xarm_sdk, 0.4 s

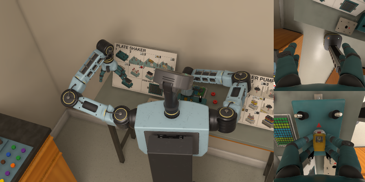R 450 -56 75, 0 0 -100, -96 28 0, 27, tips 19 -22 131, 19 21 131, -19 21 130, -19 -22 131. L 379 347 344, 0 0 -100, 0 -100 0, 112, tips 19 66 131, 19 -66 131, -19 -66 131, -19 66 131. Base. Camera -830 -96 1638, 64 17 -75, 12 -99 -12
right.set_servo_cartesian([450.2, -56.3, 74.5, 179.9, -0.2, -106.3])
right.set_gripper_position(203)
right.move_thumb(18.7, -21.5, 130.8)
right.move_index(18.6, 21.3, 130.9)
right.move_middle(-18.6, 21.0, 130.5)
right.move_ring(-18.6, -21.5, 130.5)
left.set_servo_cartesian([379.0, 347.3, 344.5, 179.9, 0.1, 0.0])
left.set_gripper_position(850)
left.move_thumb(18.6, 66.1, 131.0)
left.move_index(18.6, -66.1, 131.0)
left.move_middle(-18.6, -66.1, 131.0)
left.move_ring(-18.6, 66.1, 131.0)
base.move(0.0, 0.0, 0.0)

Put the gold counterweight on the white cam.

right.set_servo_cartesian([450.4, -56.8, 69.3, 179.9, -0.2, -106.3])
right.set_gripper_position(89)
right.move_thumb(18.7, -11.3, 127.6)
right.move_index(18.6, 4.0, 124.6)
right.move_middle(-18.6, 2.4, 123.7)
right.move_ring(-18.6, -3.2, 124.0)
base.move(0.0, -0.2, 0.0)
